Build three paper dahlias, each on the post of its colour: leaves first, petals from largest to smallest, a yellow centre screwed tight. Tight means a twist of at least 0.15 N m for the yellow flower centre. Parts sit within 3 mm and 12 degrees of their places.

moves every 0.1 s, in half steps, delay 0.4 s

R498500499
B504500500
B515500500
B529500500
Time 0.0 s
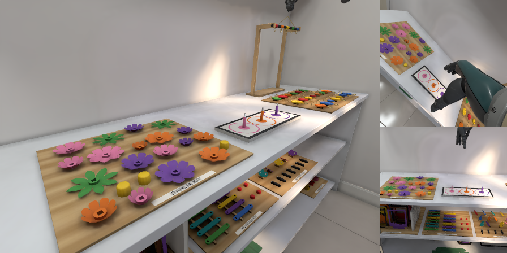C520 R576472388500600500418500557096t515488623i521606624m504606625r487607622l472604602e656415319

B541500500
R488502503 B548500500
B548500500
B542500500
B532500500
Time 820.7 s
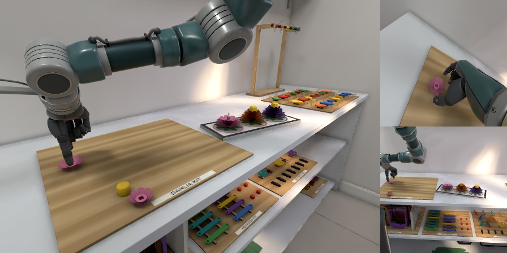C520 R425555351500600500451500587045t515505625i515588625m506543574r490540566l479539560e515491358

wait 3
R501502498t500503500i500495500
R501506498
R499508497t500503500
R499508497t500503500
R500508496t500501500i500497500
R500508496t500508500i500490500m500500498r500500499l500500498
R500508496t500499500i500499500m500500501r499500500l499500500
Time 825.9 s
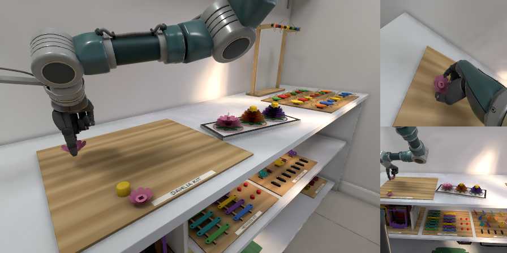C520 R430549354499600500454500589029t515517624i515577626m506544569r490541562l478540556e521489364

R579488544500508500500
R581492545501508498500
R579496544501508498500
R579498544500510500500
R579500544500510500500e575468523
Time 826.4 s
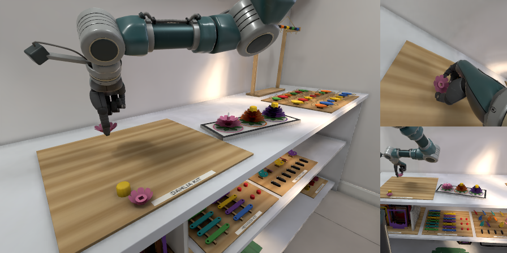C520 R449542364499600500461499592029t515517624i515577626m506544569r490541562l478540556e539485373

R580500542500508500500
R580500542500508500500
R579498544500510500500
R579498544500510500500
R580498542500510500500
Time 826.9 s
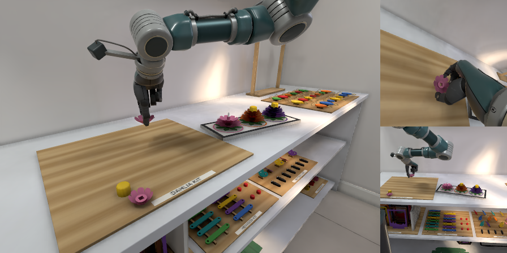C520 R470541377499600500469499595029t515517624i515577626m506544569r490541562l478540556e559478379

R580498542500510500500e562442508
R579500544500510500500
R577500543500510500500
R578500542500508500500
R576500541500508500500
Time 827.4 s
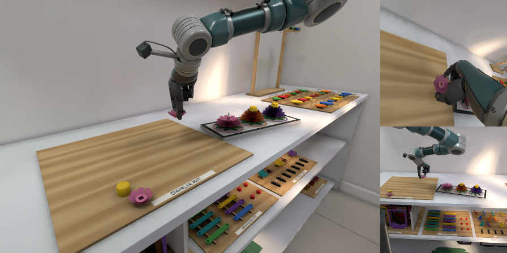C520 R492541389498600500477499597029t515517624i515577626m506544569r490541562l478540556e578466381

R572500539500508500500
R566500534500508500500
R557502530500508500500
R549504527500506500500
R542506523500506500500
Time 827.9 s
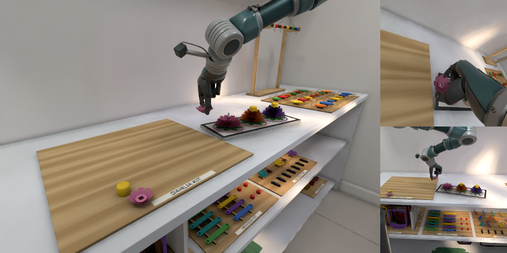C520 R512542401498600500485500599029t515517624i515577626m506544569r490541562l478540556e591451381

R536508518
R529508513503504499500
R524504511
R515502507500502500500
R509500504
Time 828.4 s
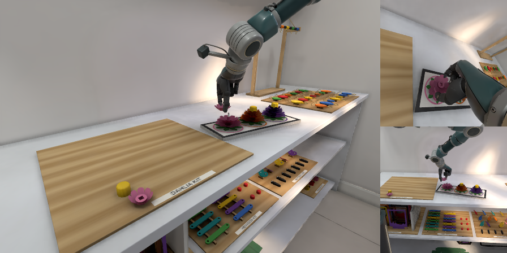C520 R526543408498600500491500600029t515517624i515577626m506544569r490541562l478540556e595443380

R504500500
hold
hold
hold
hold
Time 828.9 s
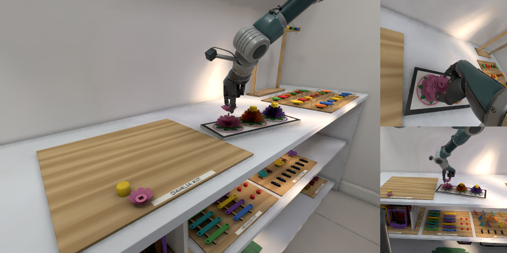C520 R531544411498600500493499600029t515517624i515577626m506544569r490541562l478540556e596442379

R500500496
R498502495
R498504495
R499504497
R499506497
R500508496
R502508496
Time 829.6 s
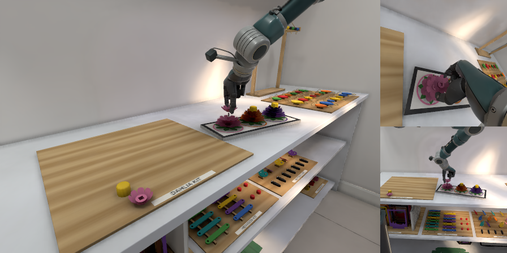C520 R530545411498600500493499600029t515517624i515577626m506544569r490541562l478540556e596442379

R501508498
R501506498
R501506498
R501506498
R499504497
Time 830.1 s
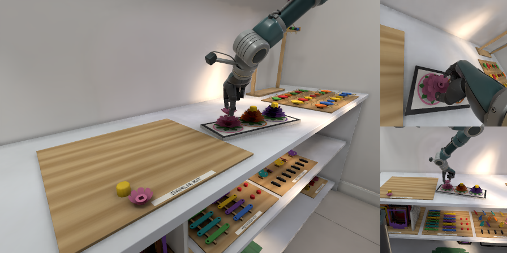C520 R530547411498600500493499600029t515517624i515577626m506544569r490541562l478540556e596444379

hold
hold
hold
hold
hold
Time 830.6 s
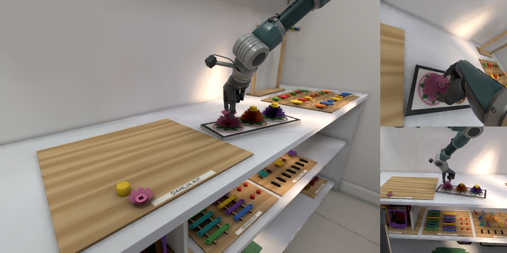C520 R530549411498600500493499600029t515517624i515577626m506544569r490541562l478540556e595445379

hold
R502500496500498500500
hold
R503500499
R501502498
R501504498
hold
R502502496
R500504496
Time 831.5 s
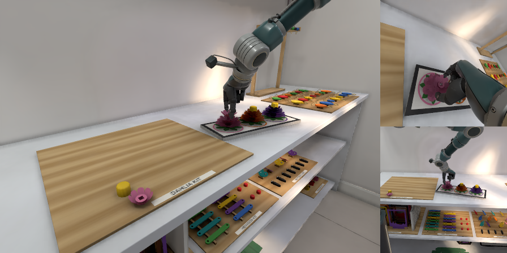C520 R531549411498600500492500600029t515517624i515577626m506544569r490541562l478540556e595445379

hold
R501502498
R501502498
R501502498
R501502498
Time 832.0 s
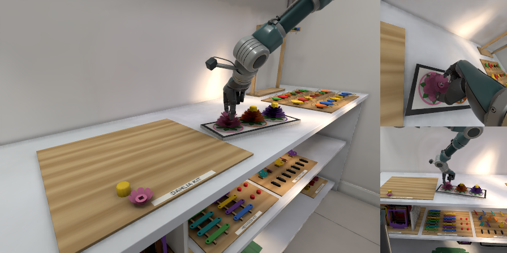C520 R530550411498600500492500600028t515517624i515577626m506544569r490541562l478540556e595446379

hold
R501498498
hold
hold
hold
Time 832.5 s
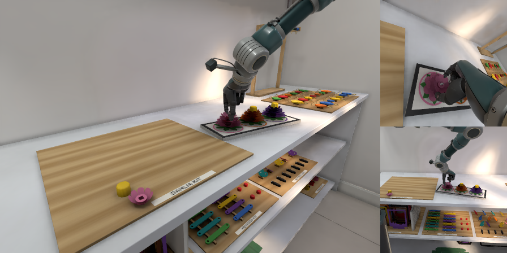C520 R530551411498600500492500600028t515517624i515576626m506544569r490541562l478540556e595447379

hold
hold
Rt499503500
Rt499501500i500498500
Rt501500500i500501500
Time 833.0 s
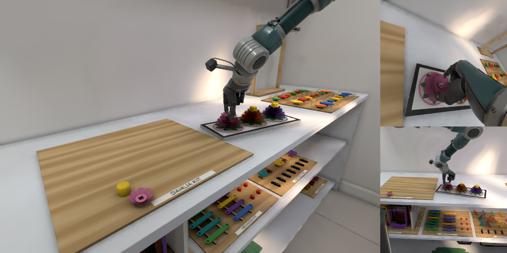C520 R531551411498600500492500600028t515517624i515576626m506544569r490541562l478540556e595447379

Rt500499500
Rt500498500i500502500
R500500496t500498500i500503500
Rt500496500i500504500
Rt500496500i500505500
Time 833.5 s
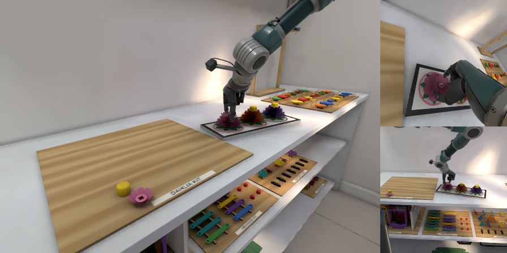C520 R531551411498600500492500600030t515516624i515577626m506544569r490541562l478540556e595447379

hold
Rt500499500m500500502r500500501l500500501
R501498498i500499500m500500503r500500502l500500502
Ri500499500m500500504r500499503l501499503
Rr500500502
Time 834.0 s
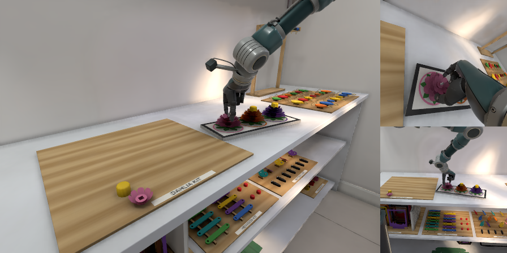C520 R531551411498600500492500600037t515511624i515582626m506544569r490541562l478540556e595447379

Rm500500502r500500502l500500501
Rl500500501
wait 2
R501496498
R501494498
R499490497
R500484496
R501474498
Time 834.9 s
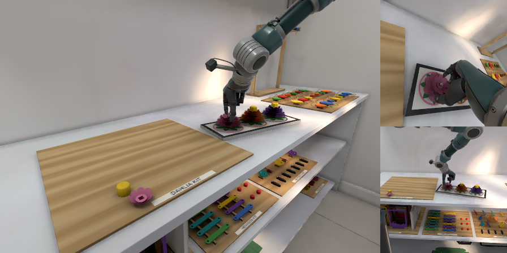C520 R531551411498600500492500600037t515511624i515582626m506543574r490541566l479539559e595447379

R499468497
R498478495
R495490487
R489494480
R485494471500502500500
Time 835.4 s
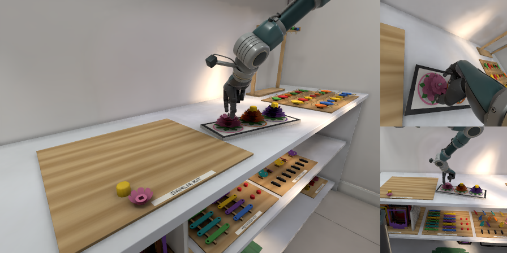C520 R531548411498600500492500600037t515511624i515582626m506543574r490541566l479539560e596444379

R480494462
R474494455500504500500
R467496446
R463498435500504500500
R459500426500504500500
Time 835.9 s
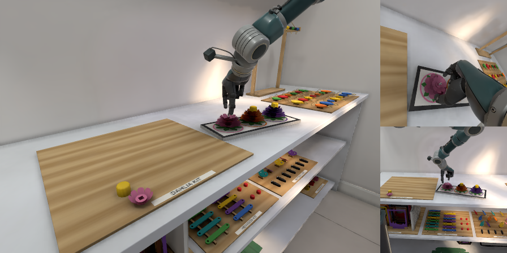C520 R528544406498600500493500600037t515511624i515582626m506543574r490541566l479539560e595444379

R453500420500506500500
R450500416
R448502415501504498500
R450504416501506498500e447574491
R453504415500506500500
